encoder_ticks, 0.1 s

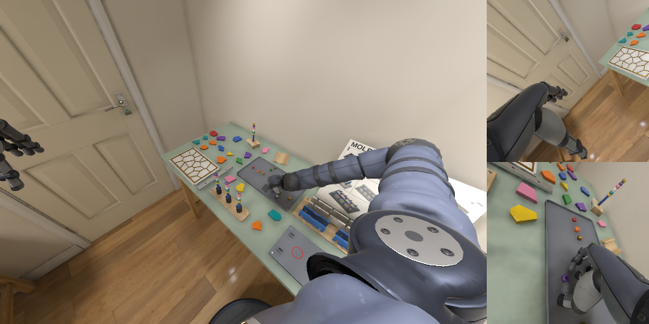R joints 67 75 -111 107 18 -41 92, 458 -411 10, -1 -1 -100, 96 -26 -1, 13, tips 17 27 106, 17 67 108, 6 43 74, -10 41 65, -21 39 59. L joints 76 37 -35 106 55 -115 42, 549 217 439, 0 0 -100, -100 0 0, 96, tips 15 12 123, 21 -106 124, 4 -106 125, -13 -107 122, -28 -104 102. Torso joints 753. Base. Head -31 44. Camera 122 -42 669, 62 -37 -69, -51 -86 0
2812,2900,782,3262,2255,1584,3092,13,17,27,106,17,67,108,6,43,74,-10,41,65,-21,39,59,2917,2464,1648,3258,2671,742,2530,96,15,12,123,21,-106,124,4,-106,125,-13,-107,122,-28,-104,102,753,0,0,2048,1698,2543

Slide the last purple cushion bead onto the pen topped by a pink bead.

2796,2888,784,3247,2237,1590,3111,13,17,27,106,17,67,108,6,44,74,-10,41,65,-21,39,59,2916,2464,1648,3258,2671,742,2530,96,15,12,123,21,-106,124,4,-106,125,-13,-107,122,-28,-104,102,753,0,0,2048,1699,2544
